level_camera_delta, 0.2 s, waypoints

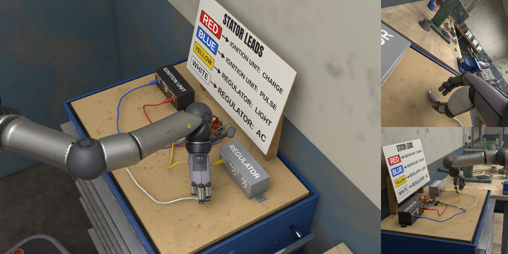R 31 1037 792, 0 100 0, 1 0 -100, 22, tips 12 22 104, 20 56 105, 5 57 105, -9 33 55. Base. Camera 1067, 0 71 70, 100 0 0

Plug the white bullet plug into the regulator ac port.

R500504500499501499500t500500500i500500500m500500500r500500500 B500500500
